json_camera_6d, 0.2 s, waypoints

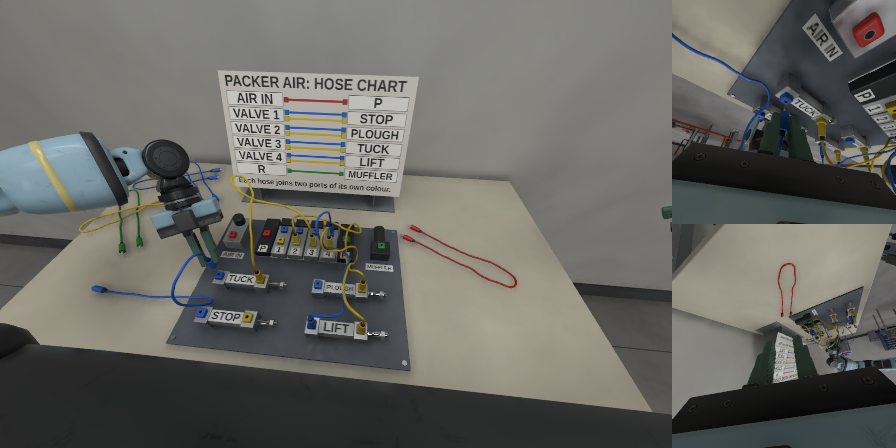R 551 -8 361, -67 19 72, -43 69 -58, 25. L -275 75 488, 23 92 30, 91 -32 27, 13. Base. Head 5 50. Camera 522, 0 -64 -76
{"right": {"position": [0.551, -0.008, 0.361], "rotation": [0.604, 0.700, 0.382, -0.431, 0.690, -0.582], "gripper": 0.025}, "left": {"position": [-0.275, 0.075, 0.488], "rotation": [-0.344, -0.212, 0.915, 0.909, -0.317, 0.269], "gripper": 0.013}, "base": [0.000, 0.000, 0.000], "head": [0.094, 0.870]}

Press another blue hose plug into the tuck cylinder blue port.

{"right": {"position": [0.551, -0.008, 0.361], "rotation": [0.604, 0.700, 0.382, -0.431, 0.690, -0.582], "gripper": 0.025}, "left": {"position": [-0.273, 0.084, 0.490], "rotation": [-0.346, -0.214, 0.913, 0.909, -0.318, 0.270], "gripper": 0.000}, "base": [0.000, 0.000, 0.000], "head": [0.094, 0.870]}
